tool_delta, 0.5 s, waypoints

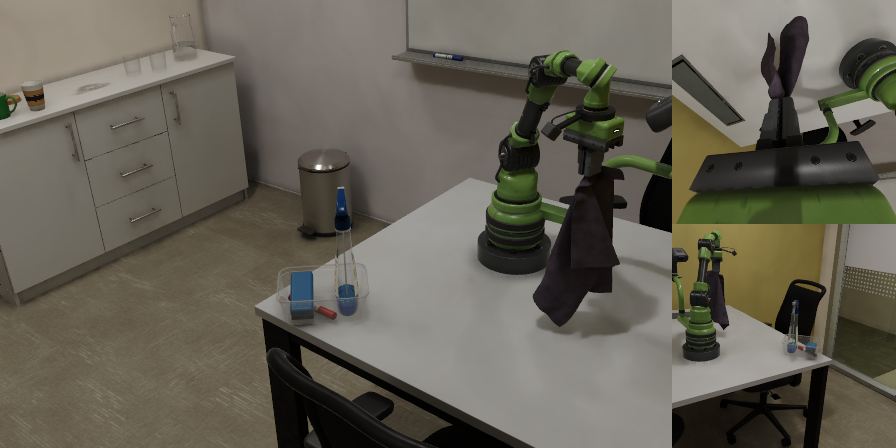R 449 589 1325, 1 100 0, -58 0 81, 3. Camera 960, -3 46 89, 100 6 0

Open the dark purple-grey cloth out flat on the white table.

R509519516500501500501
